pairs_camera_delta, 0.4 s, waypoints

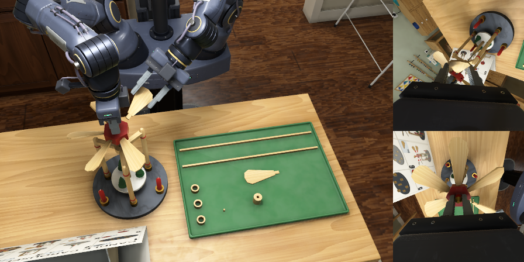R -195 -14 986, 0 60 80, -16 -79 59, 17. L -137 -89 1068, -67 72 19, 74 63 24, 45. Base. Camera 1082, 1 -60 -80

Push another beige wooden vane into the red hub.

R: position x=+0 y=+0 z=+0 rotation rx=+0.0 ry=-0.1 rz=+0.1 grip=-17 | L: position x=-2 y=+4 z=-4 rotation rx=-0.1 ry=-0.1 rz=-0.1 grip=-10 | base forward=+0 left=+0 turn_left=+0.0
